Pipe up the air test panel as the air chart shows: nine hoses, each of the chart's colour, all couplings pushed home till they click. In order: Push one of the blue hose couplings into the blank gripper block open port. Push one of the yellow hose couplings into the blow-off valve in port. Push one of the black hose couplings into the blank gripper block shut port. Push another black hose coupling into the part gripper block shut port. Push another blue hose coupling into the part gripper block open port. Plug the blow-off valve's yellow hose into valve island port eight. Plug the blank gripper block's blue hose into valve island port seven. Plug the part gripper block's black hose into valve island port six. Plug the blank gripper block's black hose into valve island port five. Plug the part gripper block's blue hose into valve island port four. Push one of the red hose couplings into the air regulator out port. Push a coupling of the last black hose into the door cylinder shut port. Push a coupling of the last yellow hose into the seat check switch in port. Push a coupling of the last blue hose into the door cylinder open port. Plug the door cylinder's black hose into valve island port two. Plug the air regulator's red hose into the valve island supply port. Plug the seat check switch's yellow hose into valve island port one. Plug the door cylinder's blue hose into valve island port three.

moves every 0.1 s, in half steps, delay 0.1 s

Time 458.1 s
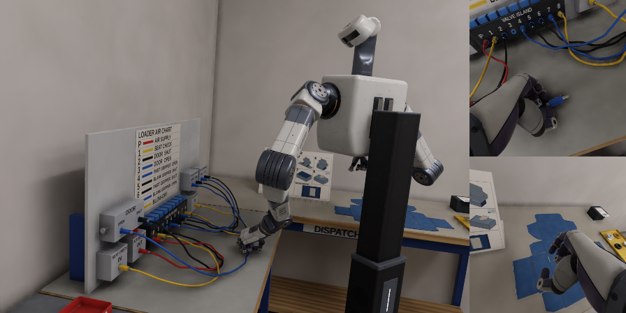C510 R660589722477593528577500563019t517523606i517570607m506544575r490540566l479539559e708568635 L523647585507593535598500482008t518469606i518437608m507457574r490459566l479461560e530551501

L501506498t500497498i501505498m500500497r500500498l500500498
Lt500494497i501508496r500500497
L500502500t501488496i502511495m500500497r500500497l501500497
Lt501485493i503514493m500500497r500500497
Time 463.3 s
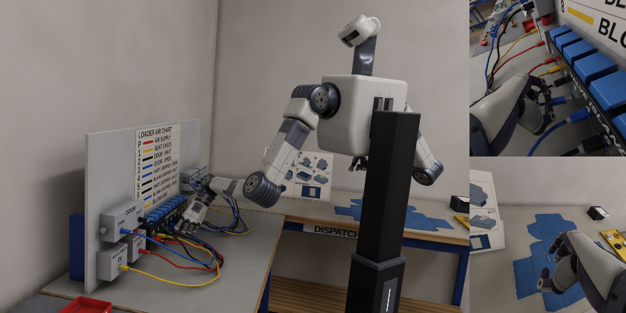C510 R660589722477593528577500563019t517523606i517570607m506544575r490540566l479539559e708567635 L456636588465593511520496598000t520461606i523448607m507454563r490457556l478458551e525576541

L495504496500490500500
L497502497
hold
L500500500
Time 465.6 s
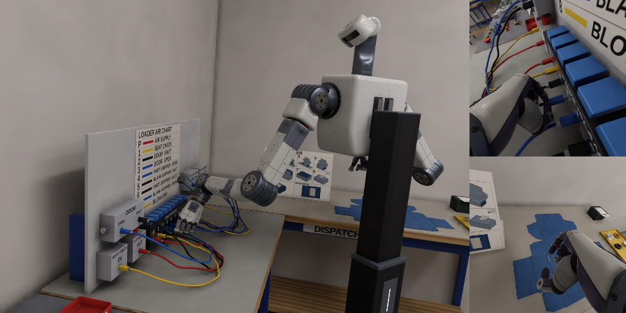C510 R660589722477593528577500563019t517523606i517570607m506544575r490540566l479539559e708567635 L452636589464593509515496599000t518459606i519448607m507454562r490457555l478458551e523576546

L482494508
L476498506t501490494i502510494
L473498506t502488493i503512492
L473496506t502486491i503513491
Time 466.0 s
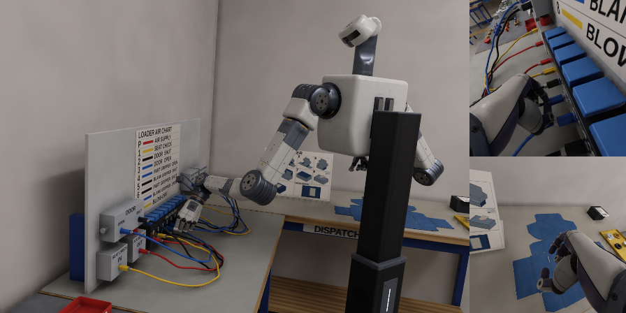C510 R660589722477593528577500563019t517523606i517570607m506544575r490540566l479539559e708567635 L451636590465593509515497599000t517459606i519448608m507454563r490457555l478458551e522576548

L473496506t502484490i503515490
L482500503t503483489i504516489
L493500502i504517488
L503500500t503483489
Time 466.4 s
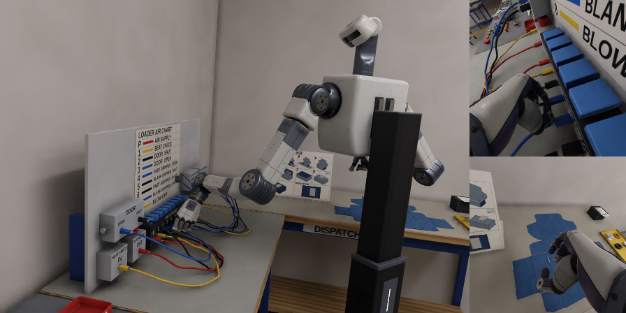C510 R661589722477593528577500563019t517523606i517570607m506544575r490540566l479539559e708567635 L450635590464593509515497599000t518458605i519448607m507454563r490457555l478458551e522576548

L504500498
L504500498t502485490i503515489
Lt501489494i502511493m500500499
Lt501493497i502508496
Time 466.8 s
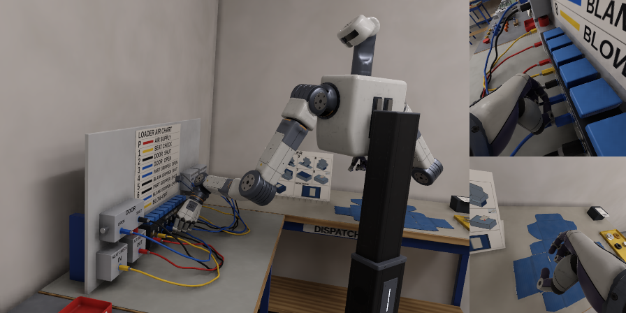C510 R660589722477593528577500563019t517523606i517570607m506544575r490540566l479539559e708567635 L450635590464593509515496599000t518458605i519449607m507454563r490457555l478458551e522576548

Lt501492496i502509495
Lt501494496i502506495m500501501r500500501
Lt500503501i500497498m499500504r499500503l501501503
Lt499513502i498486499m499501509r500501506l501502507
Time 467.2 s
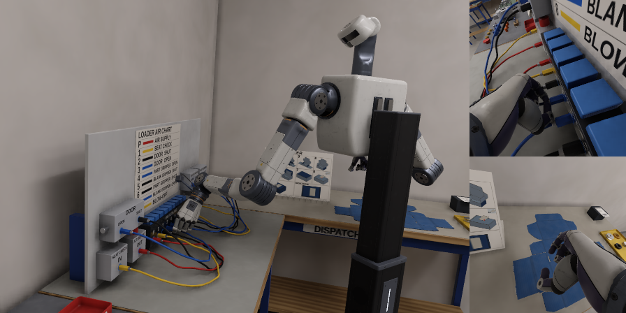C510 R660589722477593528577500563019t517523606i517570607m506544575r490540566l479539559e708567635 L450635590464593509515496599000t518458606i519448608m507455562r490457556l478458551e522576548

Lt499517502i497483500m500500508r500502505l500502505
Lt499517502i497485500m500500506r500501504l500501503
Lt499516501r500500503l500500502
Lt499514500m500501503r500500502
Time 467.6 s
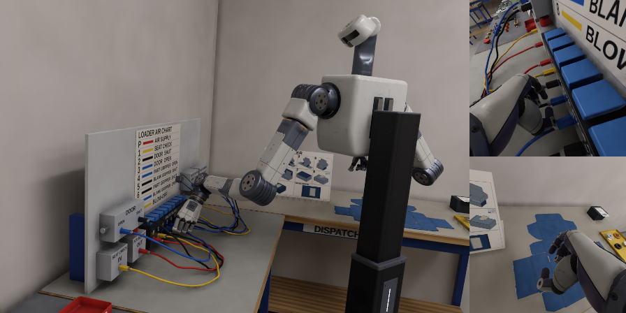C510 R660589722477593528577500563019t517523606i517570607m506544575r490540566l479539559e708567635 L450635590464593509515497599010t517469606i518433607m506455571r490458562l478461556e522576547

Lt500513499i499494501r500500502l500500502
L505496504t500513500
L504492501t500513501i499493502r500501501e495496493
L504484498r500501501l501500501
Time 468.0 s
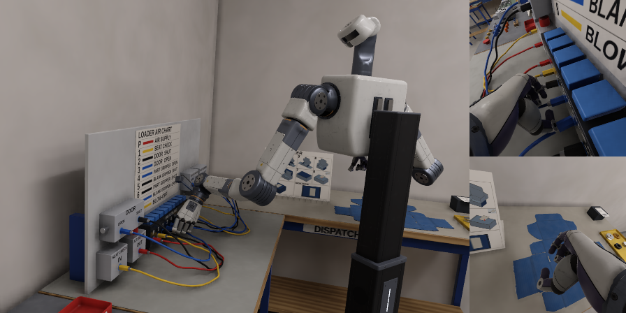C510 R660589722477593528577500563019t517523606i517570607m506544575r490540566l479539559e708567635 L450635589464593509515497599015t517474605i517432607m506456574r490458564l478461559e522576547

L507472492t500513501i498493502
L513460488i498492501r500501501
L524448481i498492501
L538444472495506503500t500496499i500501500
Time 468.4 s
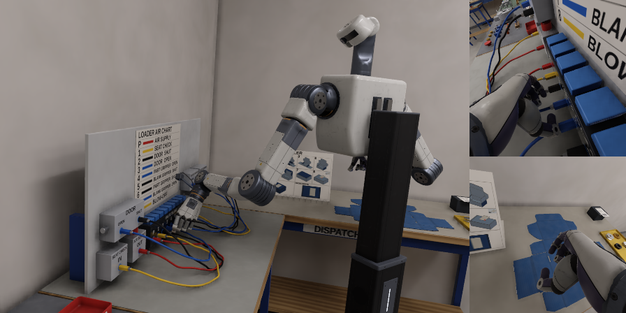C510 R660589723477593528577500563019t517523606i517570607m506544575r490540566l479539559e708567635 L451631588464593509515497599028t517484607i516426608m506456574r490459565l479461560e522575544

L554436463483514504500t500491499i501505500e510482434
L566432446479530503500i501505499
L566434431487546502500t500495500
L567436421497560500500e545420340
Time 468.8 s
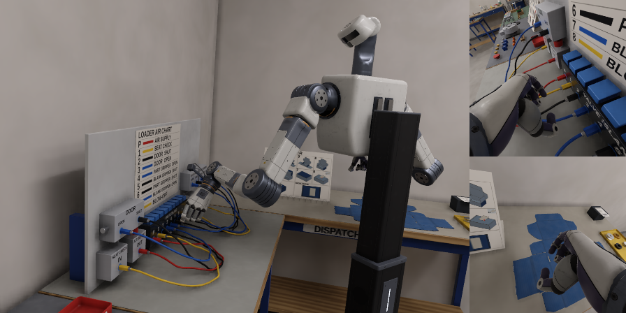C510 R660589723477593528577500563019t517523606i517570607m506544575r490540566l479539559e708567635 L461619581463593505525505597021t517479607i517429608m506456574r490460566l479461560e524572530

L566442419503564497500e580414346
L563446422504564495500e615412364
L563446419504564495500e645400377
L563444419504564495500e663384396
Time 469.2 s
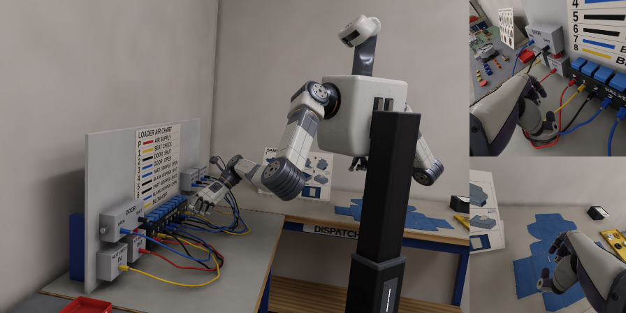C510 R660589722477593528577500563019t517523606i517570607m506544575r490540566l479539559e708568635 L474607565469593520563504578019t517476607i517429607m506456574r490460566l479461560e539555500

L562444421504562495500e684396433
L554452433503554497500e692446488
L539466449501538498500e660492524
L518484473502520501500e591508527
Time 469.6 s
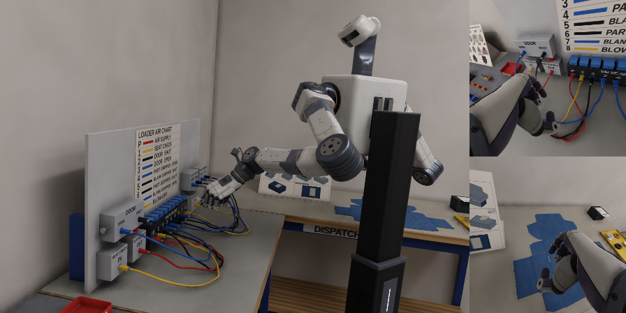C510 R660589722477593528577500563019t517523606i517570607m506544575r490540566l479539559e708567635 L487596551484593532589500545019t517476607i517430607m506456574r490460566l479461560e573537486

L504496493
hold
hold
hold
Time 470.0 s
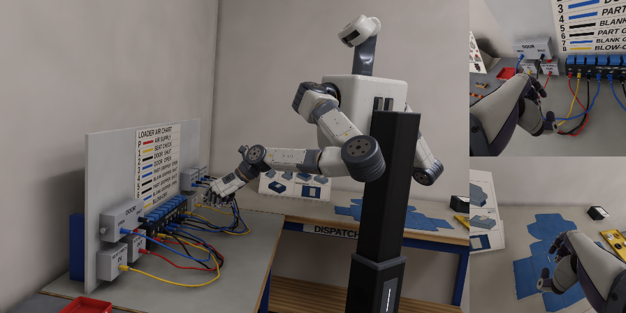C510 R660589723477593528577500563019t517523606i517570607m506544575r490540566l479539559e708567635 L489594547486593534593500537019t517476607i517430607m506456574r490460566l479461560e584538489

hold
hold
L503500500
hold
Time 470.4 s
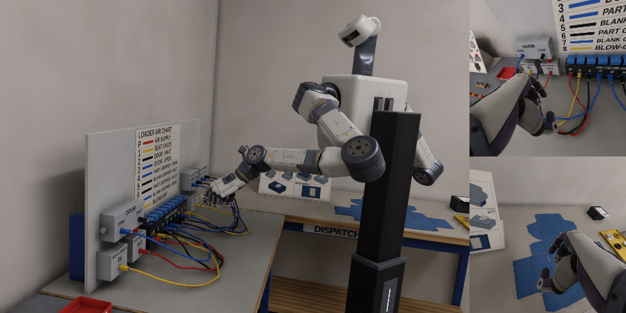C510 R660589722477593528577500563019t517523606i517570607m506544575r490540566l479539559e708567635 L489594547486593534593500537019t517476607i517430607m506456574r490460566l479461560e584538489

hold
hold
L500500500
hold
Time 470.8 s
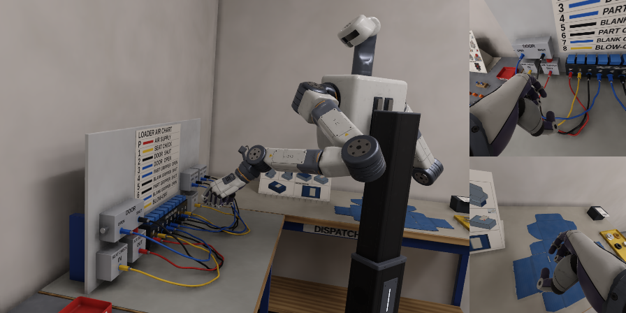C510 R660589722477593528577500563019t517523606i517570607m506544575r490540566l479539559e708567635 L490594547486593534593500537019t517476607i517430607m506456574r490460566l479461560e585537489

hold
hold
hold
hold
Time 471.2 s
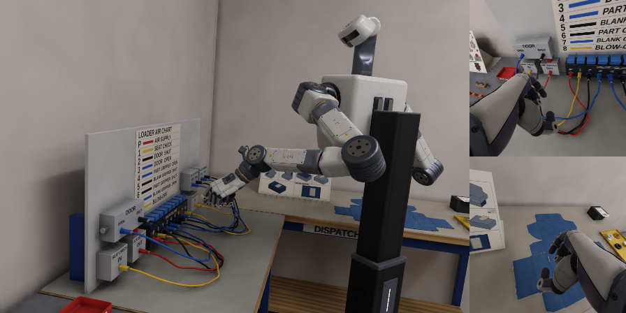C510 R660589722477593528577500563019t517523606i517570607m506544575r490540566l479539559e708567635 L489594547486593534593500537019t517476607i517430607m506456574r490460566l479461560e585538489

hold
hold
hold
hold
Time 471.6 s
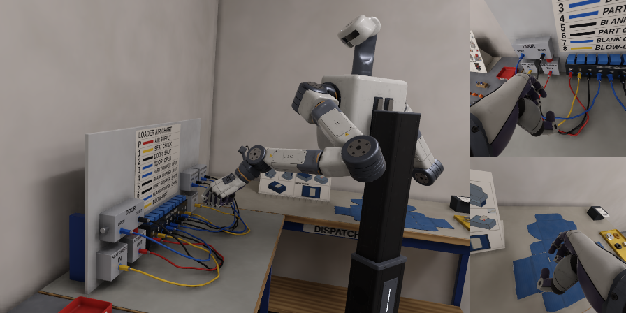C510 R660589722477593528577500563019t517523606i517570607m506544575r490540566l479539559e708567635 L489594547486593534593500537019t517476607i517430607m506456574r490460566l479461560e585538489

done
